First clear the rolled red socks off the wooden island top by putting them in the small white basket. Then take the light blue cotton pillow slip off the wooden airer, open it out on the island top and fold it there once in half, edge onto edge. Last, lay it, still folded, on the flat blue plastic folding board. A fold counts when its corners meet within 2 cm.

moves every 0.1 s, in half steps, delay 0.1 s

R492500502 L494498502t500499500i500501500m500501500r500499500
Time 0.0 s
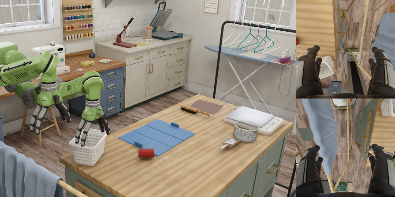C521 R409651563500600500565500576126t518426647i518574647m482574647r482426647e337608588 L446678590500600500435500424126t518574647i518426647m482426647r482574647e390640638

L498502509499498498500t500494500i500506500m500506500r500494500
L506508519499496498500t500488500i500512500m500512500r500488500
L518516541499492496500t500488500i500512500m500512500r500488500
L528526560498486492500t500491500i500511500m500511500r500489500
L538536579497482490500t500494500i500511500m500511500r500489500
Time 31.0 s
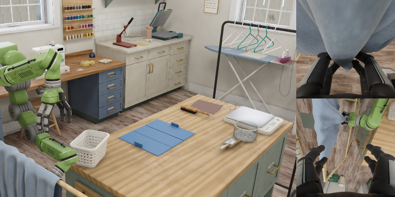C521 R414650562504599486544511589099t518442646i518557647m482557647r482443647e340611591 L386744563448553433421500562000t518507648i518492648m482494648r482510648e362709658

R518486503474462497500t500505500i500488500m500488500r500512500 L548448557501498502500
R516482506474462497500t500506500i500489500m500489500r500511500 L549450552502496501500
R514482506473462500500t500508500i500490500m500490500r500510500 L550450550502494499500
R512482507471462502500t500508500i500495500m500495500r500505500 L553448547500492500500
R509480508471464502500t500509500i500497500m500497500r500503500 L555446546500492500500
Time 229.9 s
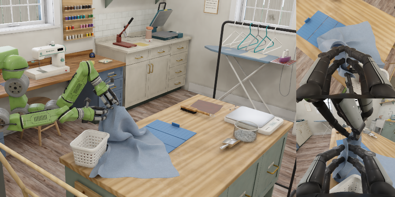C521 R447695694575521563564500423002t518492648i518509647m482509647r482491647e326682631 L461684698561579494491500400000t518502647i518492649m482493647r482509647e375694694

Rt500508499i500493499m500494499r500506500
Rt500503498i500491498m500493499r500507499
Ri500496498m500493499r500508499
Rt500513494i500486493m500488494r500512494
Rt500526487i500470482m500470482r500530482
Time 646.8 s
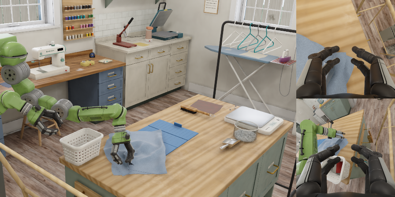C521 R398686625585553499468549419028t519478646i518522647m482522647r482478647e278688614 L478735630516588456413491451030t518523647i518477646m482477647r482523646e392684674

L488514472495492506500
L491516484497494503500
L494518493
L497518497
L498518501
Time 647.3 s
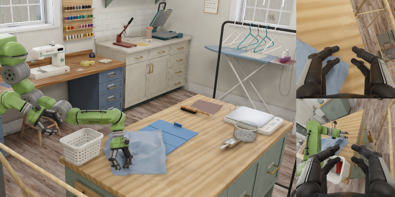C521 R398686625585553499468549419028t519478646i518522647m482522647r482478647e278688614 L477740626515588455416488448030t518523647i518477646m482477647r482523646e392685673

L496520501
L496520501
L498518499
L498516499
L496514501
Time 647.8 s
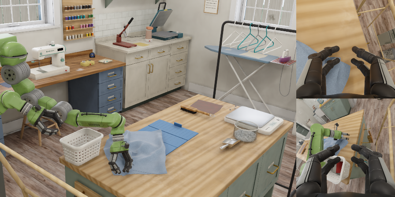C521 R398686625585553499468549419028t519478646i518522647m482522647r482478647e278688614 L477745626515588455416487448030t518523647i518477646m482477647r482523646e392687673

L496506501
hold
L498498499
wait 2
L496502499
L495506497
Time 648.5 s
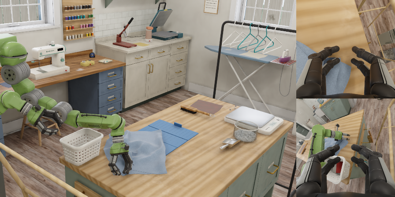C521 R398686625585553499468549419028t519478646i518522647m482522647r482478647e278688614 L477746626515588455416488448030t518523647i518477646m482477647r482523646e392687673

L495508497
L496506495
L491504497
L487500498
L483498499
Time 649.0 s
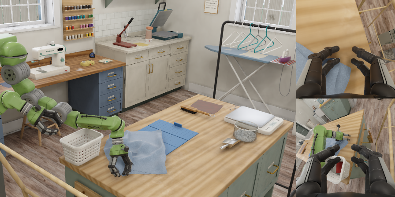C521 R398686625585553499468549419028t519478646i518522647m482522647r482478647e278688614 L476748625515588455416488448030t518523647i518477646m482477647r482523646e391688672

L483500499
L483498499
L483500499
L482498497
L484498496
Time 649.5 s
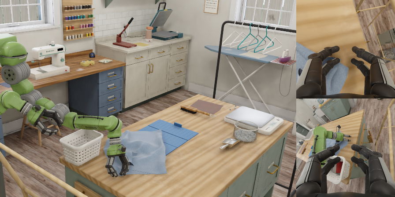C521 R398686625585553499468549419028t519478646i518522647m482522647r482478647e278688614 L472748625516588455416488448030t518523647i518477646m482477647r482523646e387691673

L489498499
Lm500501500
hold
hold
hold
hold
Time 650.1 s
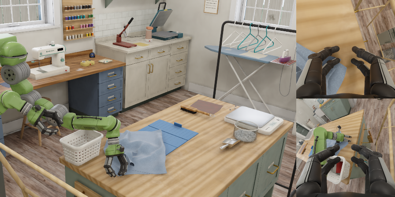C521 R398686625585553499468549419028t519478646i518522647m482522647r482478647e278688614 L471748625515588455416488448030t518523647i518477646m482477647r482523646e386691673

hold
L489498499
L483498499
L481498499
L481498499
L479500500
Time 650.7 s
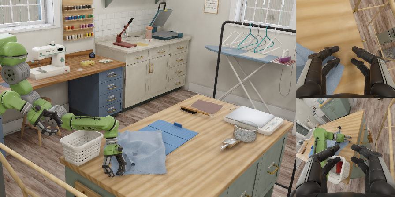C521 R398686625585553499468549419028t519478646i518522647m482522647r482478647e278688614 L468748625516588455416488448030t518523647i518477646m482477647r482523646e383693673

L481500499
L482498501m500499500
L482498501
hold
hold
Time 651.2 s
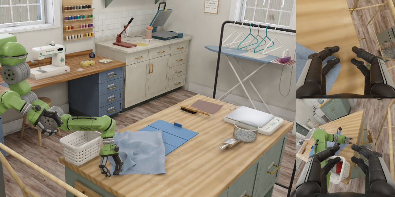C521 R398686625585553499468549419028t519478646i518522647m482522647r482478647e278688614 L464748625516588455416488448030t518523647i518477646m482477647r482523646e380695674

hold
hold
hold
L498500499m500501500
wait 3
L490500503
L482500503
L480500504
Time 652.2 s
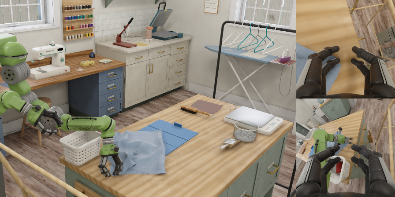C521 R398686625585553499468549419028t519478646i518522647m482522647r482478647e278688614 L463748625516588455416488448030t518523647i518477646m482477646r482523646e378696674

L482500503
L488500501
hold
L496500499
hold
hold
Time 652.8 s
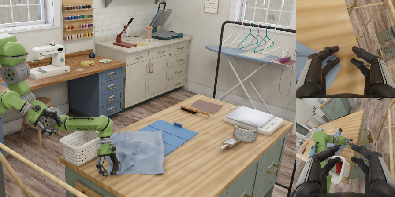C521 R398686625585553499468549419028t519478646i518522647m482522647r482478647e278688614 L461748626516588455416488448030t518523647i518477646m482477646r482523646e376697675

L496494499
L496486499
L498478499
L500472500
L498472501
L498472501
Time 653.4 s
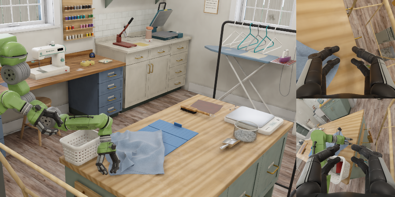C521 R398686625585553499468549419028t519478646i518522647m482522647r482478647e278688614 L461745626515588455416488448030t518523647i518477646m482477647r482523646e377695675

L502472501
L507472504
L517468509
L525468515
L533468520
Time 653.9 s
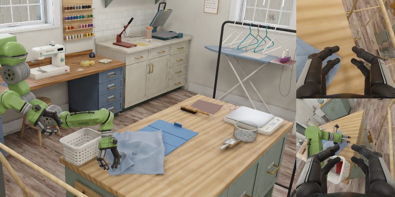C521 R398686625585553499468549419028t519478646i518522647m482522647r482478647e278688614 L463737627516588455416488448030t518523647i518477646m482477647r482523646e380692675

L533468520
L530468518
L525472515
L518480511
hold
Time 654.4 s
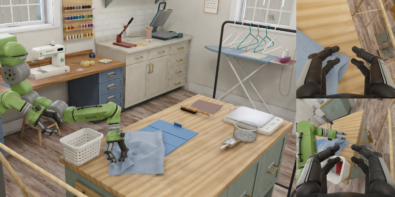C521 R398686625585553499468549419028t519478646i518522647m482522647r482478647e278688614 L472730632515588455416487448030t518523647i518477646m482477647r482523646e388685676

hold
hold
L496496501t500501500m500499500r500501500
Re502498499 L498496509500496500500t500506500i500494500m500493500r500506500e501508504
L500494523502492499500t500510500i500490500m500490500r500510500
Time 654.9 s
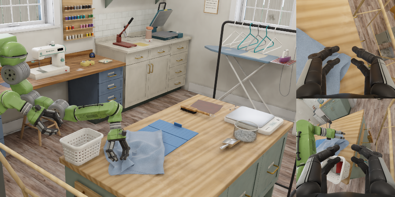C521 R398685625585553499468549419028t519478646i518522647m482522647r482478647e278688614 L473730633516588455416488447033t518524647i518476646m482476647r482524646e388686676

L501492546504486501500m500491500
L505488567506480500500
L505490582509474502500
L507488588511472501500
L508488590511470501500
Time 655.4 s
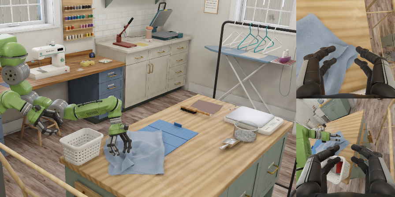C521 R398686625585553499468549419028t519478646i518522647m482522647r482478647e278688614 L475728650523590464428491432050t518533647i518467646m482467647r482533647e385687681

L510488591511470501500
L508488590511470501500
L508486590511470501500
L507488588511470501500
L503492589509470502500
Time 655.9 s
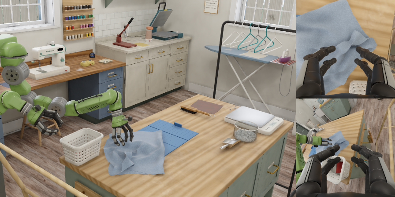C521 R398686625585553499468549419028t519478646i518522647m482522647r482478647e278688614 L478725674530593479449497414050t518533647i518467646m482467647r482533647e385686687

L497496588507470502500
Re502498499 L489502591505468503500e495508524
L480508589503466503500e488512524
L475510586503466503500e484510523
L473510587503466503500e486508523
